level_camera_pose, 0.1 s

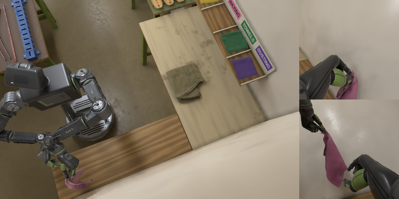R -524 1401 -29, 85 28 -45, -19 -63 -75, 15, tips 15 26 124, 15 68 125, 6 43 75, -10 41 66, -21 39 60. L -375 1141 -101, -6 52 -85, -97 17 18, 0, tips 13 -37 125, 17 -51 126, 6 -45 63, -10 -43 56, -22 -42 51. Base. Camera 1624, 3 96 28, 100 -4 0
R369850243585528455481437425015t500500500i500500500m500500500r500500500l500500500 L406785225494552415403517518000t500500500i500500500m500500500r500500500l500500500 B500500500

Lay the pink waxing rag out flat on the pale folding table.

R370853243583528451485427433015r500500499 Lt503486495i502512496m500501500
